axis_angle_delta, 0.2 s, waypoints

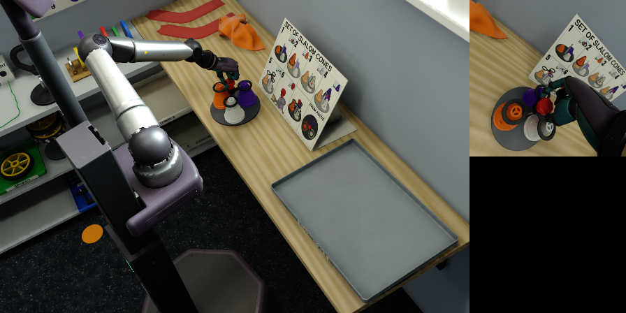R 517 305 143, 0 0 -100, 98 -22 0, 13, tips -1 28 124, 30 65 125, 6 45 69, -10 41 62, -22 40 57. Base. Camera -191 -992 1434, 29 58 -76, 79 -60 -16

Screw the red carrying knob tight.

position: 0.0 0.0 0.0; gripper: 0.2; thumb: 1.3 0.6 -0.1; index: -0.8 -0.6 -0.2; middle: 0.0 0.0 -0.1; ring: 0.0 0.0 -0.1; little: 0.1 0.0 0.0
